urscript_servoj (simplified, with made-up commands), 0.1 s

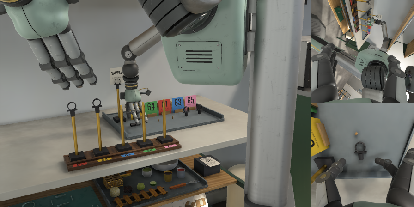R joints 84 62 -120 74 -56 6 -31, 494 -524 52, 0 0 -100, -72 69 0, 72, tips 0 -52 145, 23 103 129, 0 38 141, -23 102 129. L joints 55 142 -61 129 -40 85 -132, 206 366 495, 11 -87 -47, 24 -44 87, 126, tips 0 76 145, 23 -74 147, 0 -74 147, -23 -74 147. Torso joints 896. Base. Camera -89 827 527, 32 -91 -27, -95 -32 -3
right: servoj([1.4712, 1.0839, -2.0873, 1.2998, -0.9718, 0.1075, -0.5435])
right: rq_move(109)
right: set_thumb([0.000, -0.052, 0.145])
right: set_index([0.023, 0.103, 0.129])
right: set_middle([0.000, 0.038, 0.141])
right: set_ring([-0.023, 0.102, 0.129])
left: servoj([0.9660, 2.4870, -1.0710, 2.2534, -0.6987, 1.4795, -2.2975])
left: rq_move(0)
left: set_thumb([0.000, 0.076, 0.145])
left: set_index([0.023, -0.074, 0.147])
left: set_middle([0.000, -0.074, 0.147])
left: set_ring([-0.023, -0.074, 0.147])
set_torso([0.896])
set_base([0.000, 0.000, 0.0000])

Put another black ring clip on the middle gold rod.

right: servoj([1.4647, 1.0750, -2.0855, 1.2857, -0.9697, 0.1129, -0.5373])
right: rq_move(144)
right: set_thumb([0.000, -0.043, 0.141])
right: set_middle([0.000, 0.028, 0.131])
right: set_ring([-0.023, 0.102, 0.130])
